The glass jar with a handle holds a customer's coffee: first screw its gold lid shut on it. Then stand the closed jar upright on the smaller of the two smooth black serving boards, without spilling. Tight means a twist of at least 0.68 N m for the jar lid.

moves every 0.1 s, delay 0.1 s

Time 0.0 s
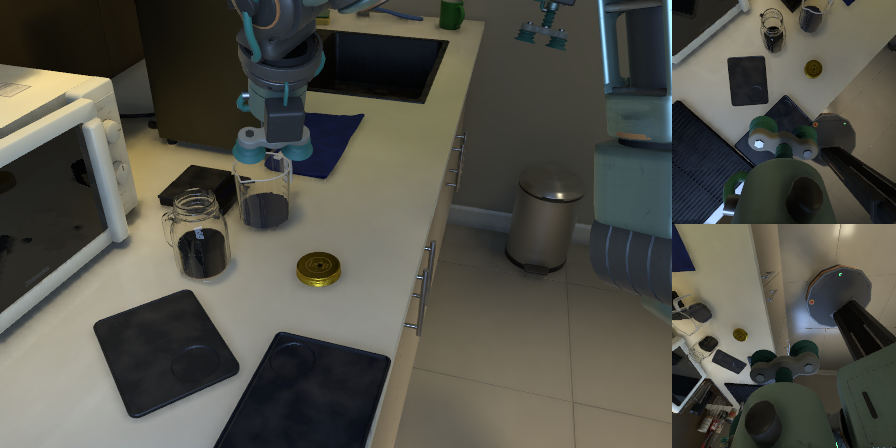C534 R577572473481597483598518488040e663510471 L484569385486593534597505525040e558496385

hold
L499506504500500502500e498503509
L496514510501499505500e495509523
L493525518502499508500e493514533
L491533525502499511500e494516534
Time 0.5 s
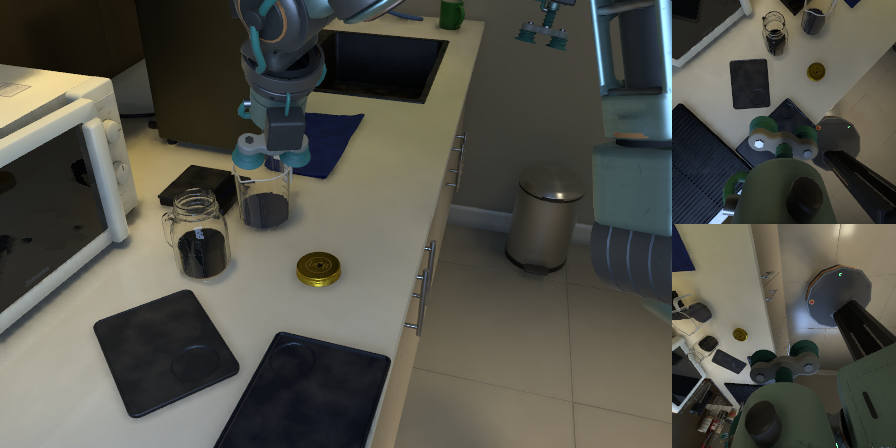C534 R577572472480597484598518488040e663510471 L483573387482592535596510525040e557498390

L490539529502499514500e495517534
L489543530503498515500e493518532
L491545532502498514500e492520530
L493546533501498512500e493525534
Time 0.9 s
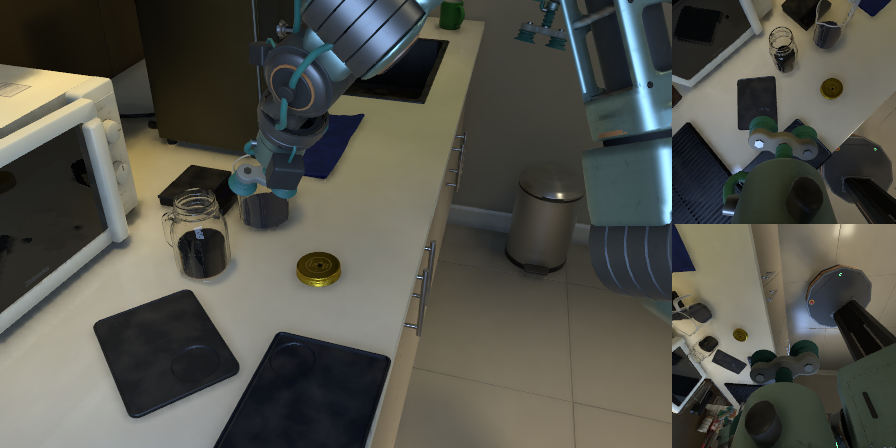C534 R577572473480597483598518488040e663510471 L478590400464585538592526528040e554505403

L498545535498499508500
L503545537495500503500
L510543538492501497500
L516541538489501491500
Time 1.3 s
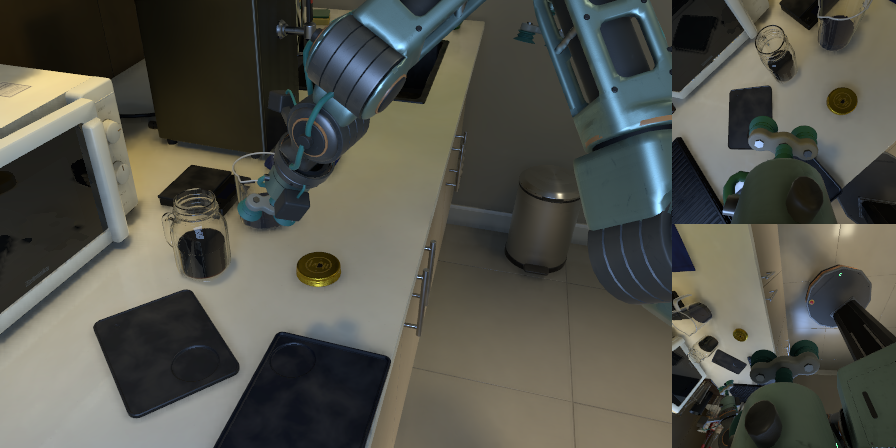C534 R576572473481597483598518488040e663510471 L478609415458584534590535527040e553517419

L520538537486502486500e511519521
L524536536484502482500e502506506
L525533534484502480500e491499496
L523529531485502481500e481499492
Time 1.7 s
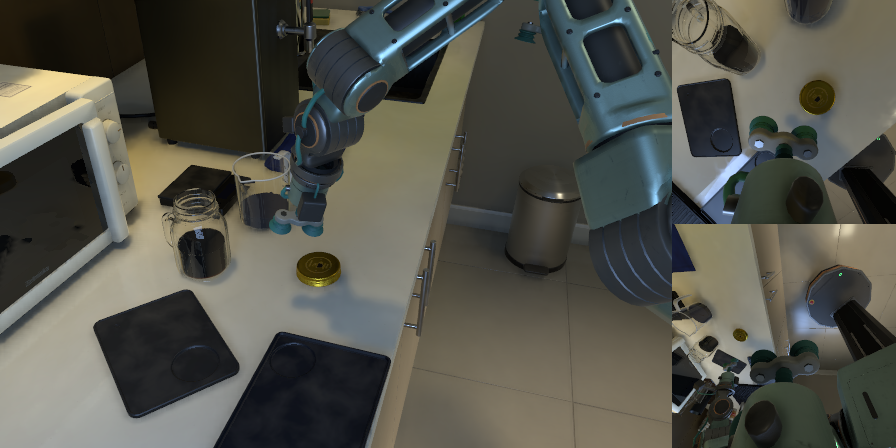C534 R577572473480597483598518488040e663510471 L487625430478596516596519519040e556526428

L518522526488502485500e479502494
L513516519492502489500
L509510512496501493500
L505505506498501496500
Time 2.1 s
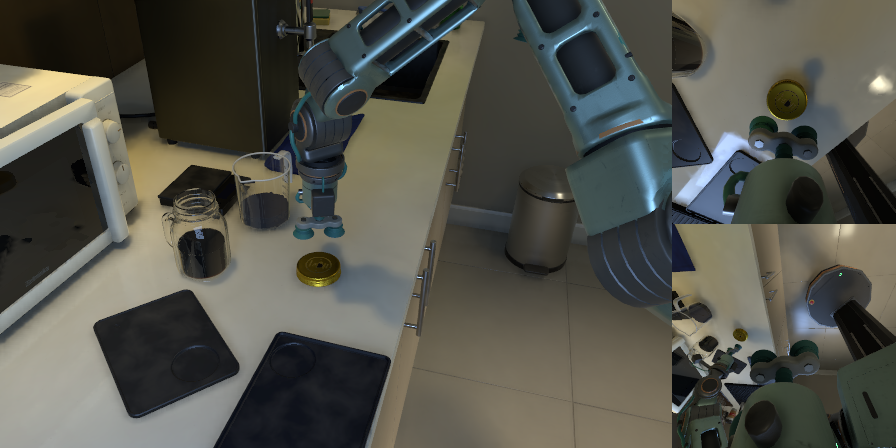C534 R576572473481597483598518488040e663510471 L494634440498600501599502514040e549527427

hold
L501500500500500500500
L500500499
hold
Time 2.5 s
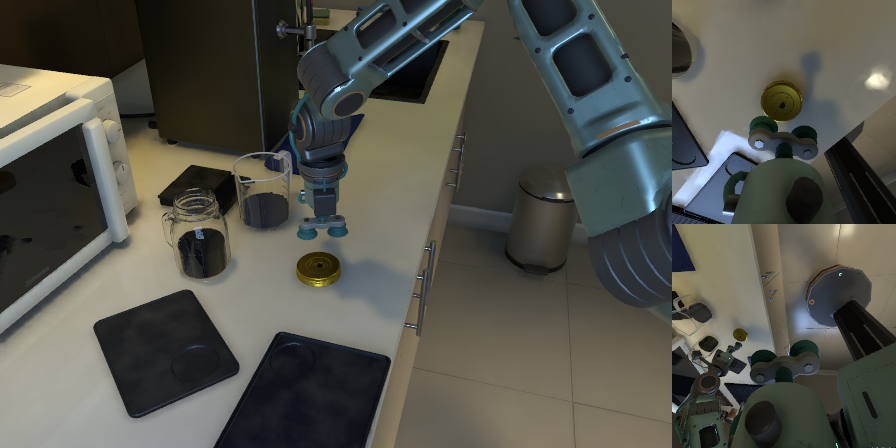C534 R577572473480597483598518488040e663510471 L495635441500600500599500514040e548528427

L500500500
L501507501
L501517502
L500526504
L500529505500500500460
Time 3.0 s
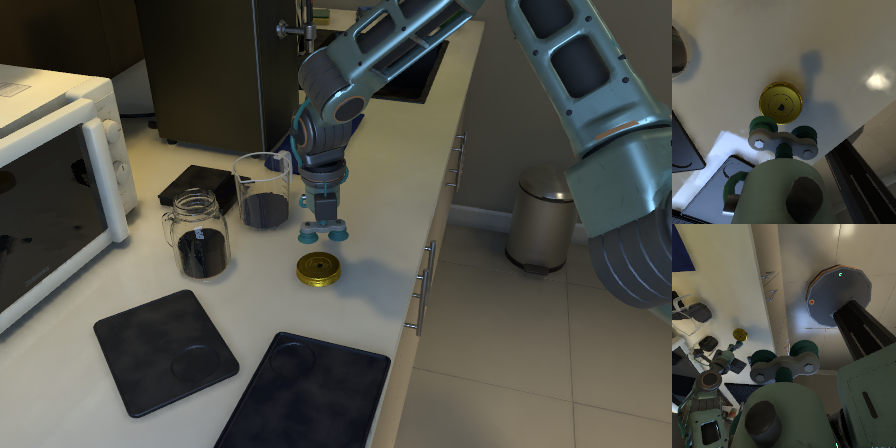C534 R577572473480597483598518488040e663510471 L495638442500600500599500514040e547530428

L500526504
L501519502
L501513501
L501508501
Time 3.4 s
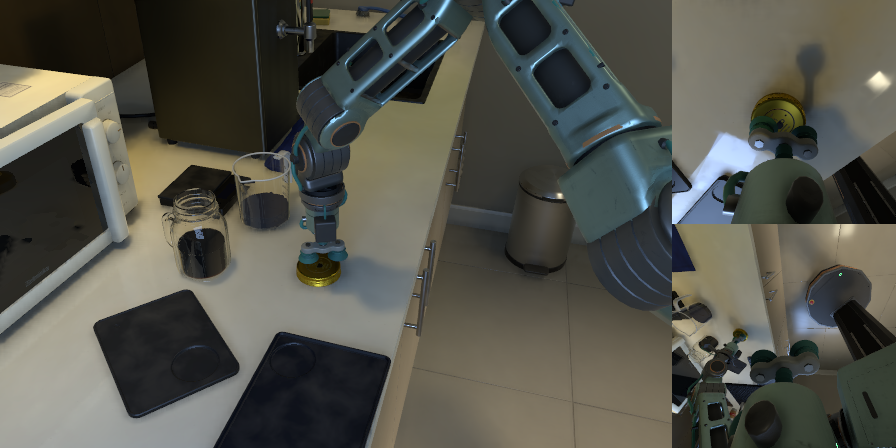C534 R576572473481597483598518488040e663510471 L495649443500600500599500514000e543537431

L500507500e500507504
L500507500
L500505500
hold
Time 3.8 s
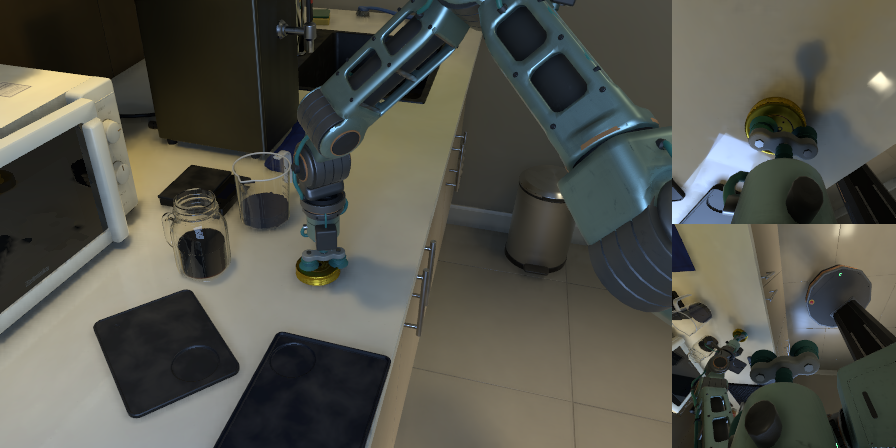C534 R577572473480597483598518488040e663510471 L495652443500600500599500514000e543540433

L500494500
L499481500500499499500
L495466500500491499500
L491455499500481499500e499467477
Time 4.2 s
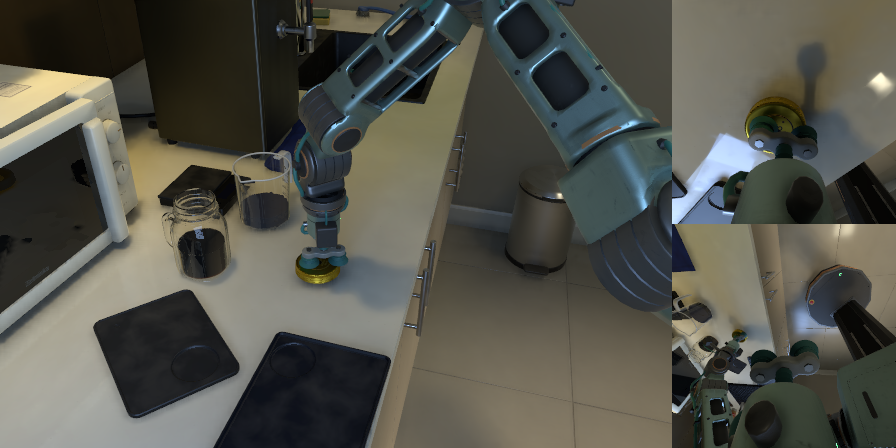C534 R576572473481597483598518488040e663510471 L495649444499600500599501515000e544537432

L487449499499474500500e491460464
L484448499499471500500e477454445
L479451499500469500500e459459426
L474453498500466500500e447475419
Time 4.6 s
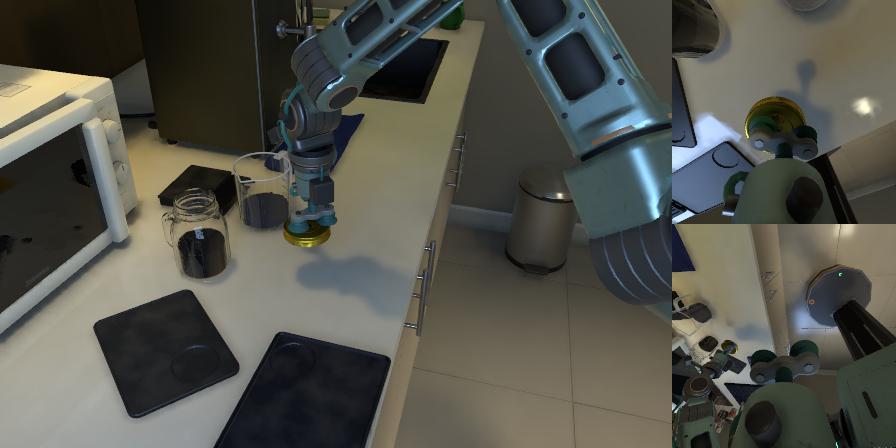C534 R577572473480597483598518488040e663510471 L490629443499600500588501547000e540521417

L467461496500464500500e446499432
L459471495500463500500e449518453
L454483494499464500500e456529474
L452491493499465500500e463533489
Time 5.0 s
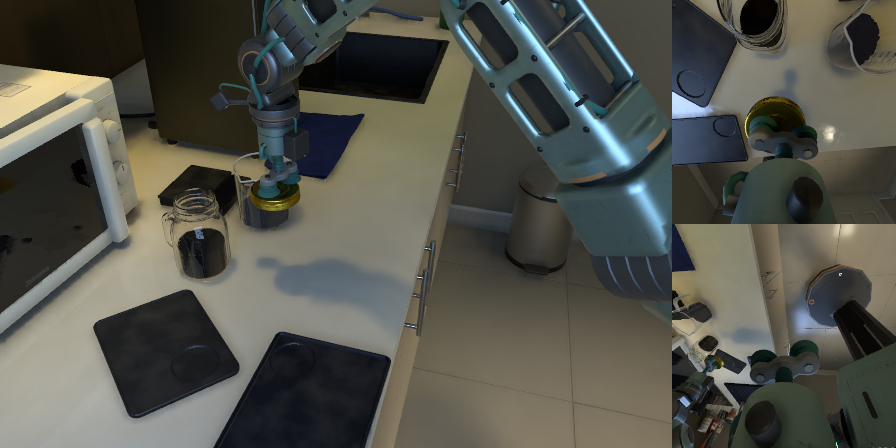C534 R577572472480597484598518488040e663510471 L476612441500600501554499584000e518518388

L458496493499471500500e473530499
L469498494499479500500e483523504
L481499496499488501500e491515505
L491500499500494501500e495509502
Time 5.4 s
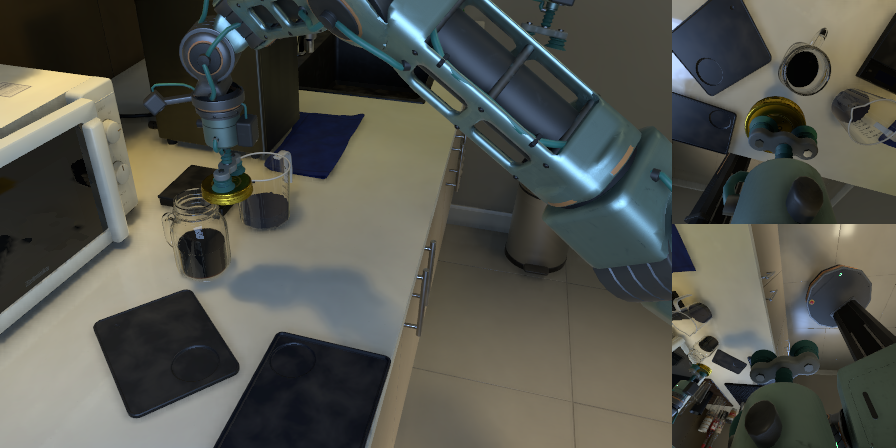C534 R576572473481597483598518488040e663510471 L459609438501600500514500599000e507529386

L497500500e497505501
hold
L499500500
hold
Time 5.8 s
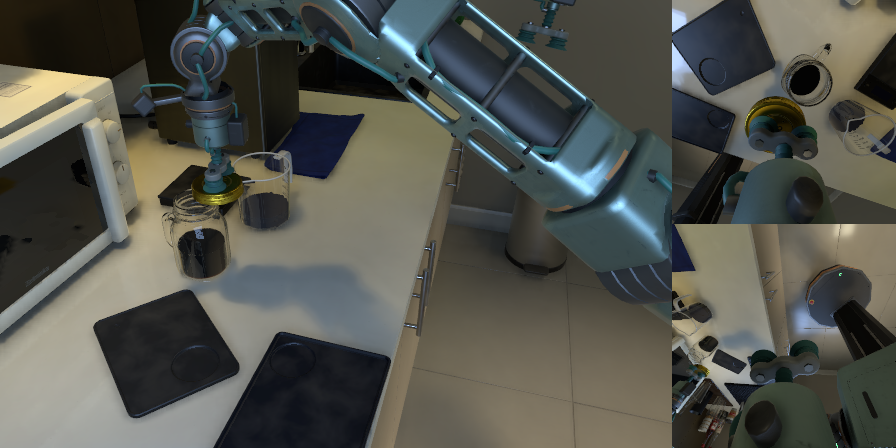C534 R577572473480597483598518488040e663510471 L457609438500600500509500600000e505532387

hold
L496503503502500502500
L491507508505500505500
L485513512507500508500e488513490
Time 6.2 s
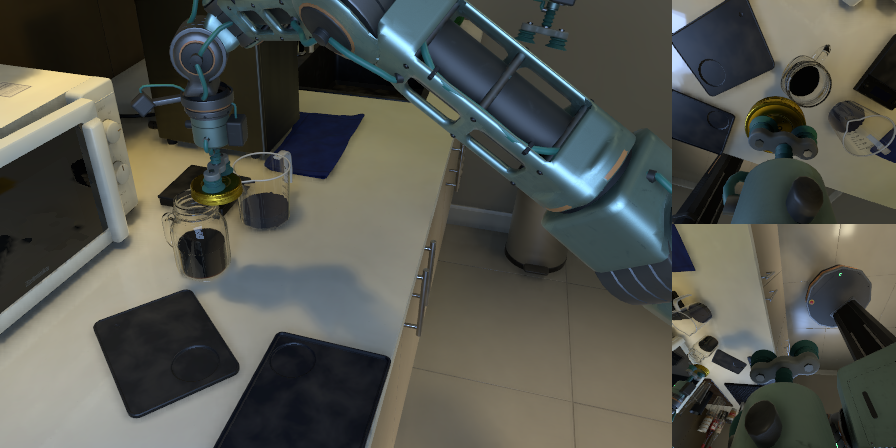C534 R577572473480597483598518488040e663510471 L456609439499600501509499600000e505532387

L481517515509500510500e484519489
L482517514508500509500e486519491
L486516512506501506500e490516496
L490511509504501504500e493512501
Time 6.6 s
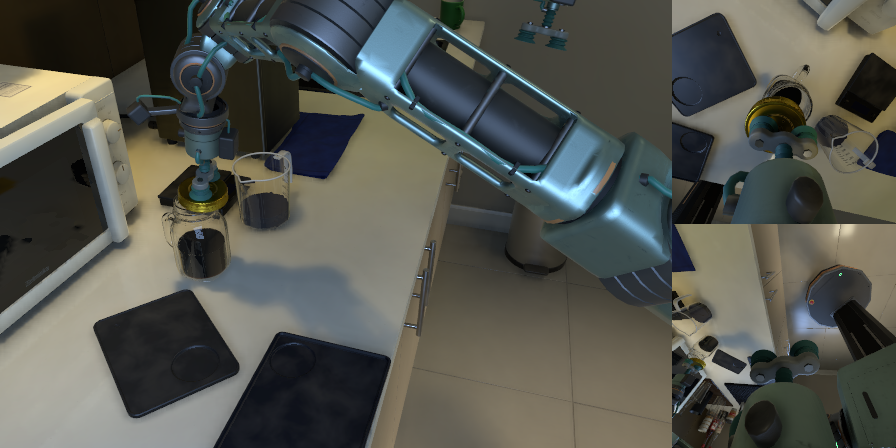C534 R577572473480597483598518488040e663510471 L450615444487599510509491599000e500539384

L493505507e496509504
L495502505e497508505
L495500504e498507506
L495501502499500498500e499508512
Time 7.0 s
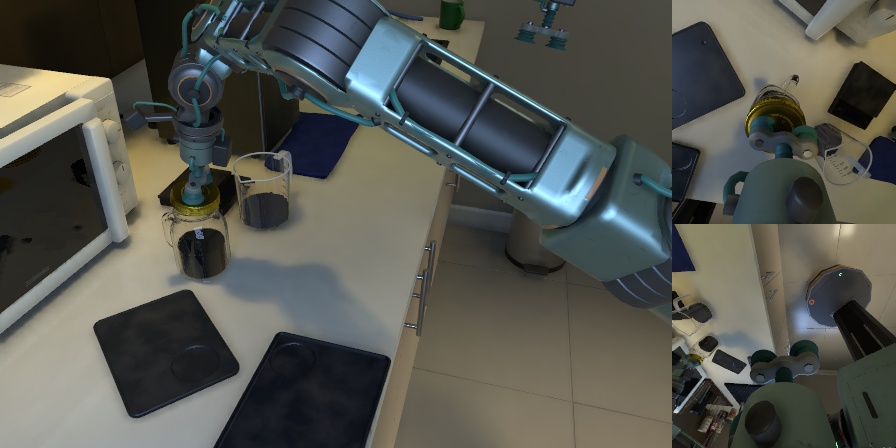C534 R577572473480597483598518488040e663510471 L446618447484598513510488599000e498543385

L497502502496500495500e502511522
L498504501494500492500
L498504501493500491500
L499504501494500492500
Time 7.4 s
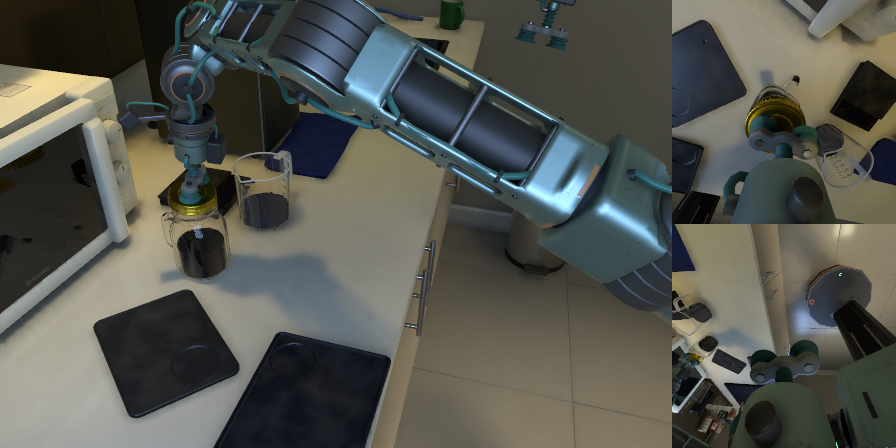C534 R577572473480597484598518488040e663510471 L445619448490599508509493599000e499547393

L500505501495500494500
L500504500497500496500
L500504500
hold
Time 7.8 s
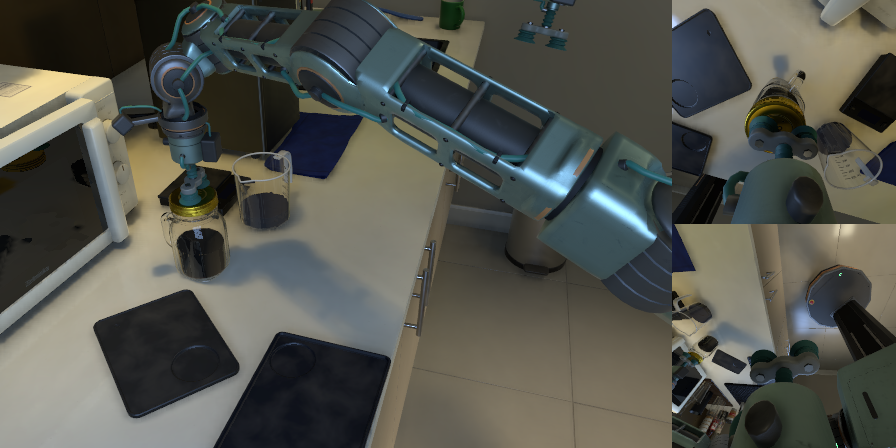C534 R577572473480597483598518488040e663510471 L445620448500600500508500600000e503553405

hold
hold
hold
hold
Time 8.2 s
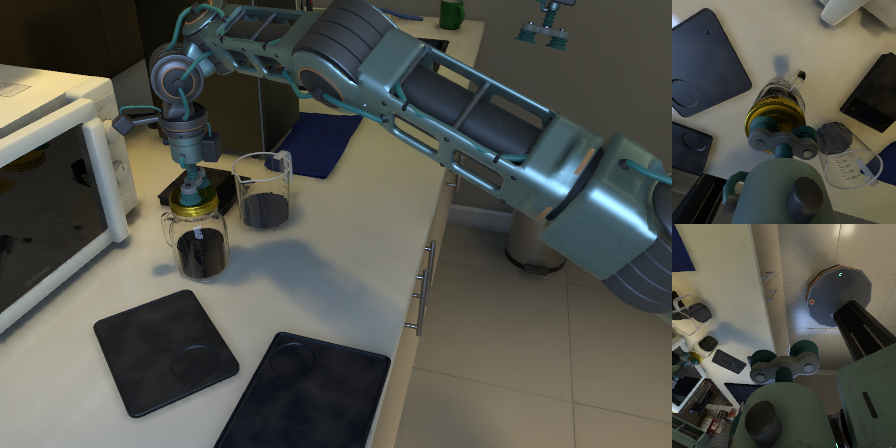C534 R577572473480597483598518488040e663510471 L445620448500600500508500600000e503553405

L500505499500505500500
L500506499500511500500
L500507499500520499500
L501507499500528499500
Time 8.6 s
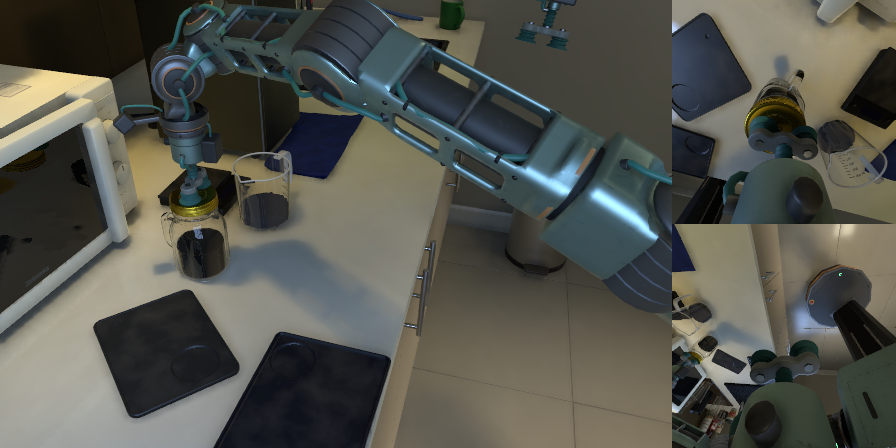C534 R577572473480597483598518488040e663510471 L445621448499600500515500599000e503552405

L501508498500533499500
L501508498500536499500
L500508498500536499500
L500508498500536499500
